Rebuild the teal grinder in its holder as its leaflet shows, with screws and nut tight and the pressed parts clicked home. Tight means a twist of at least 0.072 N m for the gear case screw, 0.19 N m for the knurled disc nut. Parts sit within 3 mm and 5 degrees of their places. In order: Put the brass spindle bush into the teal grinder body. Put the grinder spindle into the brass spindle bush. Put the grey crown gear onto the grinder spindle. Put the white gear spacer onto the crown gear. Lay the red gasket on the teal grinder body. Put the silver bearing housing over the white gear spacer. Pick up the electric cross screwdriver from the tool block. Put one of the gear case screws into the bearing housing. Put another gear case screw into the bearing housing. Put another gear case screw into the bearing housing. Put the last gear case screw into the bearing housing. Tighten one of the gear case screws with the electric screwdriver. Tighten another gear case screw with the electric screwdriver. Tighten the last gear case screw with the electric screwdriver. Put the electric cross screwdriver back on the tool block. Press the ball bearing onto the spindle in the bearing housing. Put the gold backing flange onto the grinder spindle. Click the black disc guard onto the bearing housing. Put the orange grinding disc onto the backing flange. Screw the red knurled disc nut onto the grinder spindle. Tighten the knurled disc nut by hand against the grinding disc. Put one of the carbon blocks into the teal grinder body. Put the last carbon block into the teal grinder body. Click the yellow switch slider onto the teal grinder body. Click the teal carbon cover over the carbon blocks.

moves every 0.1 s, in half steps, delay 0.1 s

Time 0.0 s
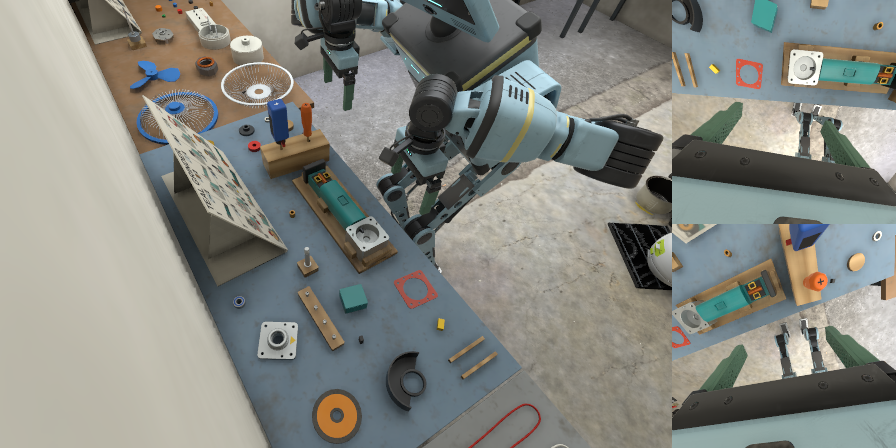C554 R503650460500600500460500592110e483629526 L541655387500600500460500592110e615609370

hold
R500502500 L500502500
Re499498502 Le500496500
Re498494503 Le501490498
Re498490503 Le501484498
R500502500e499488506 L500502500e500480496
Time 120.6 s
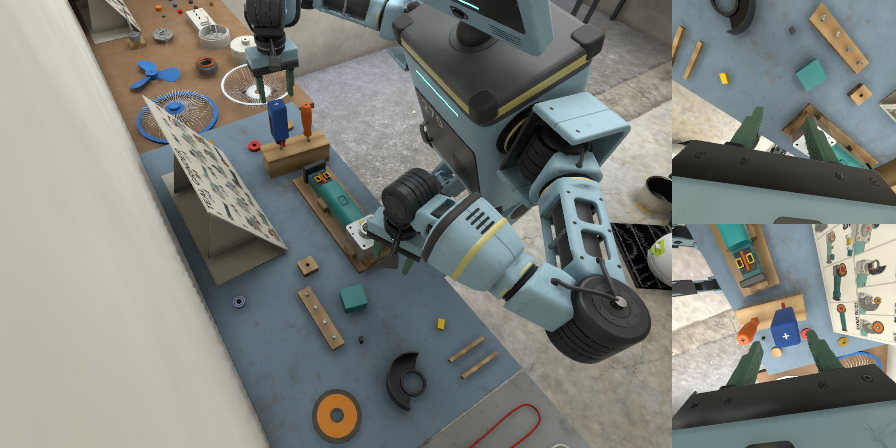C554 R465654462501600500410500457061e478619535 L532676355500600501416499555056e590625304

L508500477500538500500
L508500477499536502500
L510500478499536502500
L510500478500536500500e524494498
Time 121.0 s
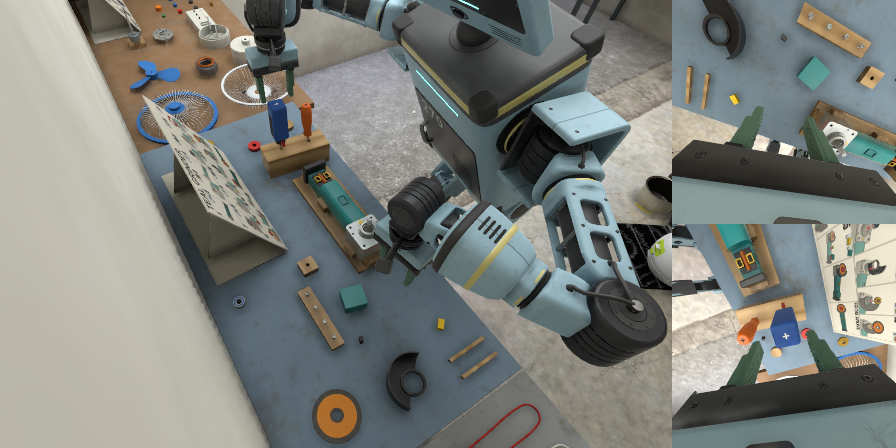C554 R465654462501600500410500457061e478619535 L534676350499600501435499576056e595626304

L507500479500534500500
L508500482500528500500
L506500485498522499500
L504502489498516499500
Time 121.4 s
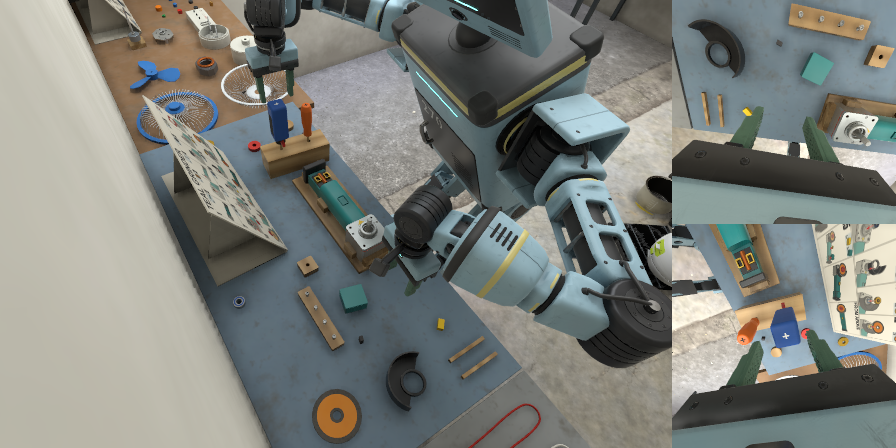C554 R465654462501600500410500457061e478619535 L536676346500600501454499589056e600626303

L504502493500510500500
hold
L500500500
hold
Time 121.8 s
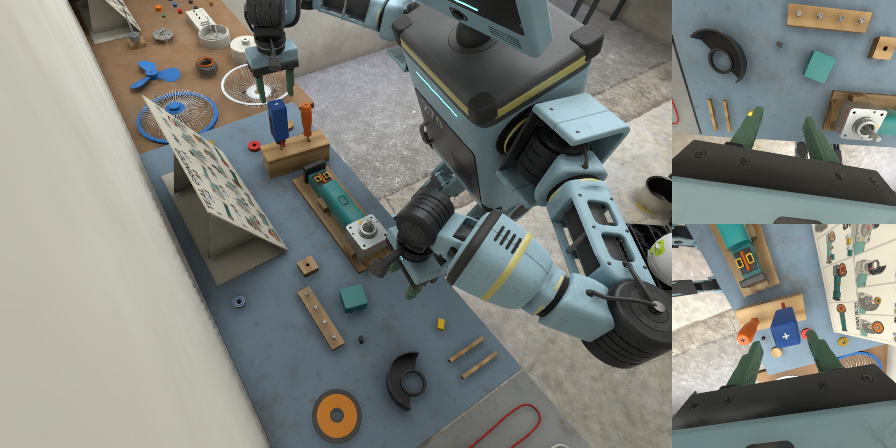C554 R465654462501600500410500457061e478619535 L536677344500600501460499592056e602626303

hold
R500504500
R500508500
R498518499
R498526499
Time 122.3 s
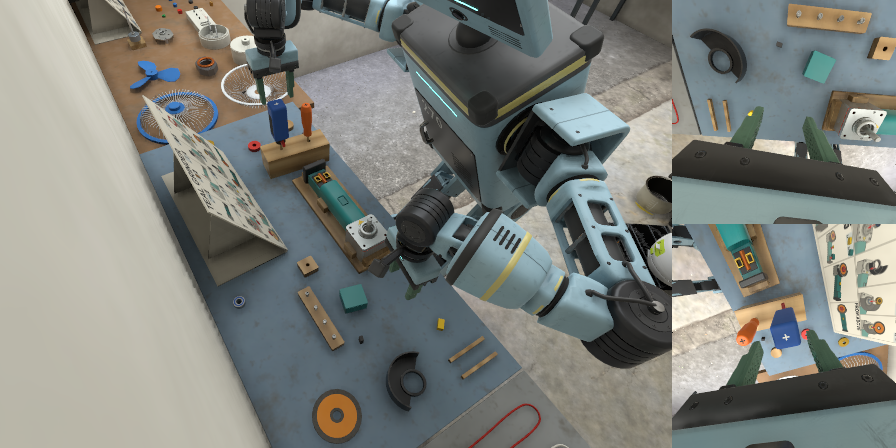C554 R465655462501600500410500457061e478620535 L536677344500600501460499592056e602626303

R497530498502500501500
R496532500502500501503
R498534499
R498534499
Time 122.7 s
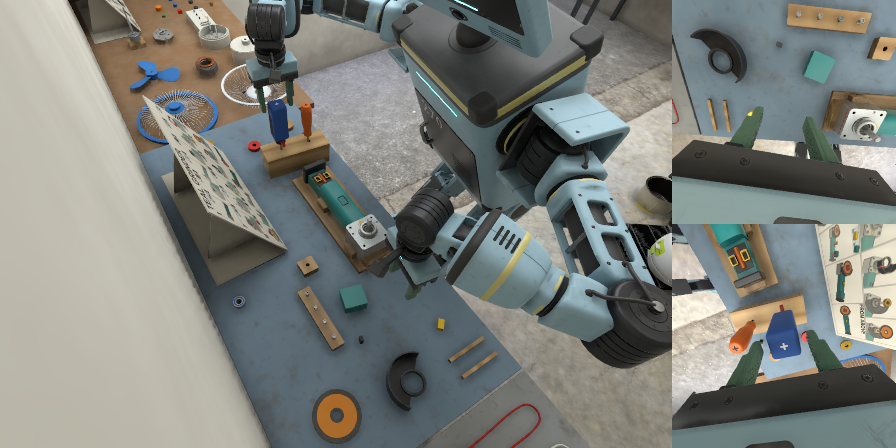C554 R464662462500600501410501457061e477622535 L536677344500600501460499592056e602626303

R500534500
R501534503500500500496
R502536501
R502534501500500500493
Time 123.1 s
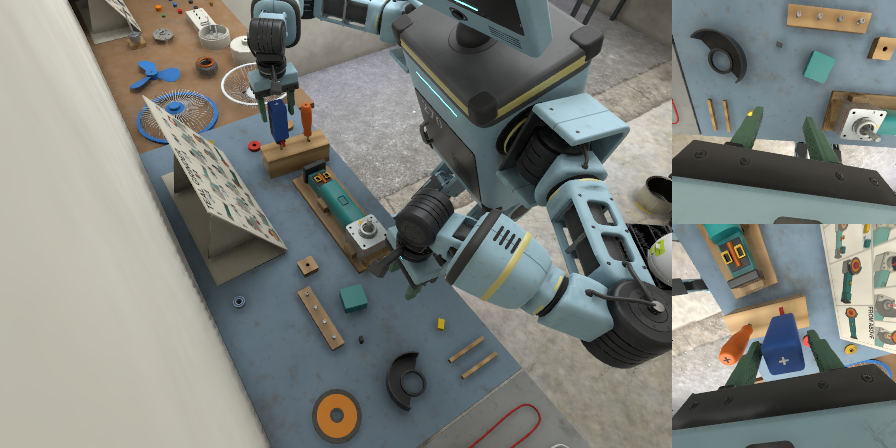C554 R464670462501600501410501457057e478626536 L536677344500600501460499592056e602626303

R502532501
R500526500
R500518500
R500512500
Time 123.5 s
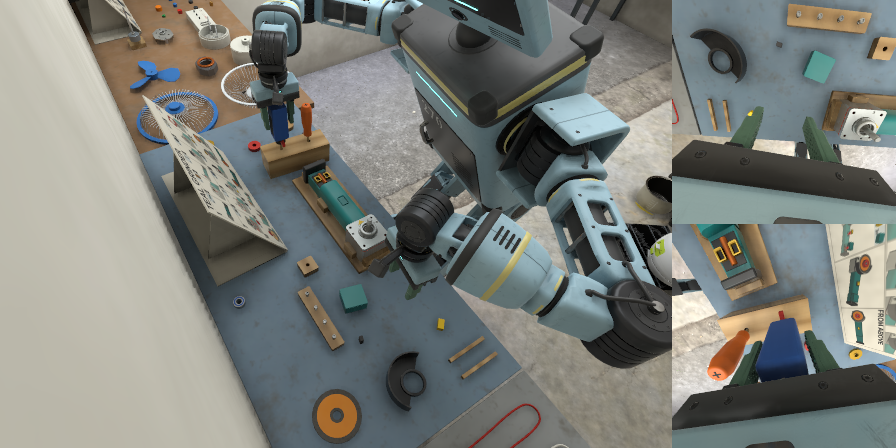C554 R464676462501600501410501457056e478629537 L536677344500600501460499592056e602626303

hold
R498502499
hold
R500500500
R500500500500500500494
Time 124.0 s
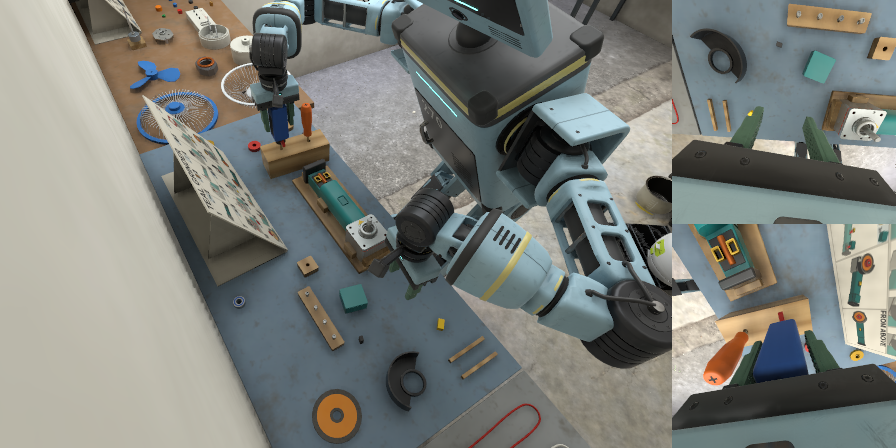C554 R464677462500600501410501457056e478630537 L536677344500600501460499592056e602626303

hold
R497500501499500502495
Re501492503
hold
